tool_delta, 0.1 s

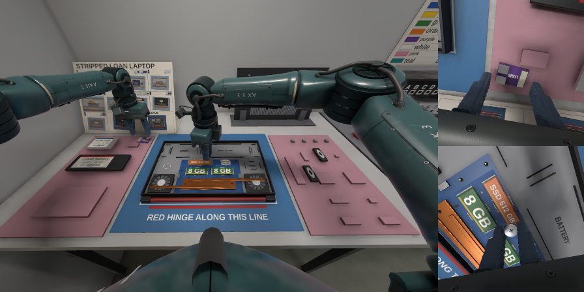R -39 343 351, 1 100 0, 25 0 97, 18. L -322 351 487, 0 100 0, -100 0 7, 55. Base. Head -2 41. Camera 403, 0 66 75, 100 0 0

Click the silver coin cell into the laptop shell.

R562479499500501500482 L500500500500500500500 B500500500
